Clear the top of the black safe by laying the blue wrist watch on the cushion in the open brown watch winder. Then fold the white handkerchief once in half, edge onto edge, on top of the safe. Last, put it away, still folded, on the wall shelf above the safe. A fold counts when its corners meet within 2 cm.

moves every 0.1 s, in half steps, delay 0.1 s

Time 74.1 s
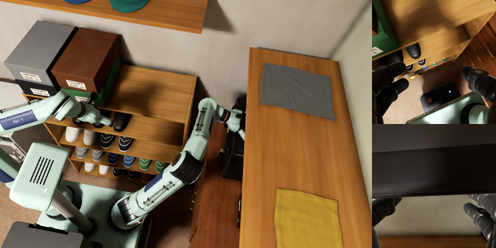C558 R609767418593530480524489597104t500436676i515563678m485563678e518727350 L427741412525587544587500451090t500557677i515445678m485445678e330712361

Rt500499501
hold
hold
Rt500499500
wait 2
R500502500
R499504498501500502500
R491504492
R481504484t500498499
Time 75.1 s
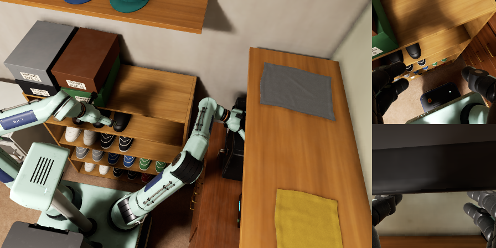C558 R609767418593530480524489597104t500436677i515563678m485563678e518727349 L427741412524587544587500451090t500557677i515445678m485445678e330712360

R473504477
R472504476501498502500i500499500
R472504476
R473504473501498502500t500498500
R473504473
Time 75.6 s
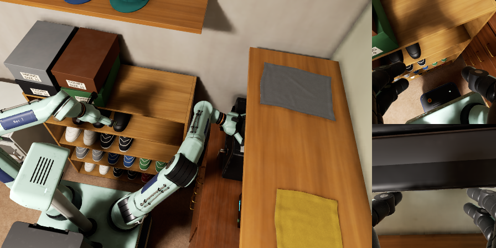C558 R603767413593531482523489597105t500436676i515563678m485563678e512722344 L427741412524587544587500451090t500557677i515445678m485445678e330712361

R471504474501498502500
R472504476
R471504474501498502500
R475506476
R479506478
